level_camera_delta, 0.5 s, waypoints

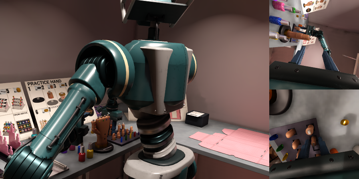R -94 497 1383, 0 100 0, -81 0 59, 28. L -172 344 1046, 26 0 97, 0 -100 0, 56. Base. Camera 527, 1 18 98, 100 -7 0

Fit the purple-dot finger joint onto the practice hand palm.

R500500500500500500480 L500500500
